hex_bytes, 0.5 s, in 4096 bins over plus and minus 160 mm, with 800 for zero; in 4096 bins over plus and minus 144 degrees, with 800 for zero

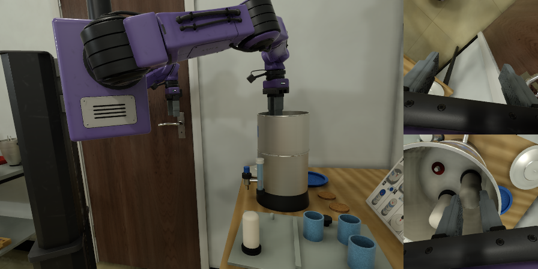R 263 87 835, 0 100 0, -24 0 97, 29. L -140 86 1110, 0 100 0, -37 0 93, 94. Base. Camera 398, -1 17 98, 100 6 0

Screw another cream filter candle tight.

7FA7F983B80180198FB1D800800800800800800000800800800
